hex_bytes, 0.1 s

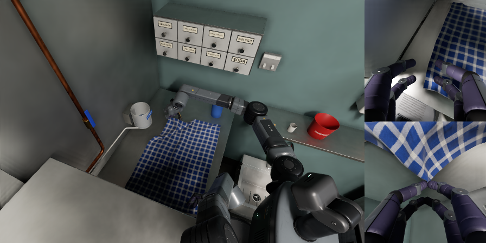R -72 996 898, -28 87 40, -85 -3 -52, 0, tips 22 -4 176, 22 15 176, -22 5 177, -22 -8 176. L 68 1017 248, -61 79 -3, -3 2 100, 44, tips 22 32 176, 22 -31 176, -22 -32 176, -22 32 176. Camera 1078, 1 77 64, 100 -1 0

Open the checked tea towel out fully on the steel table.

79D81488B8037F47FEFFF800800800800800800800800800800800800800800800800800800B53800800800800800800800800800800800800
